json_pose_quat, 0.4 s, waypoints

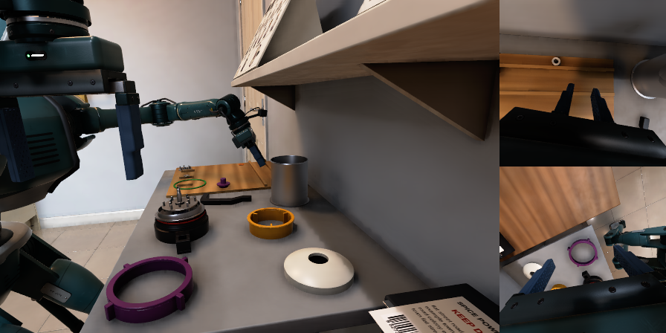R 331 -394 219, 0 0 -100, -98 21 0, 110. L 639 197 70, 47 -8 -88, -18 -98 -1, 33. Base. Camera 466 -706 286, 14 96 -25, 99 -16 -4
{"right": {"position": [0.331, -0.394, 0.219], "rotation": [0.000, -0.630, 0.777, 0.001], "gripper": 0.110}, "left": {"position": [0.639, 0.197, 0.070], "rotation": [0.017, 0.965, -0.091, 0.244], "gripper": 0.033}, "base": [0.000, 0.000, 0.000]}

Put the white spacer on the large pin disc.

{"left": {"position": [0.684, 0.250, 0.062], "rotation": [0.009, 0.967, -0.016, 0.255]}}
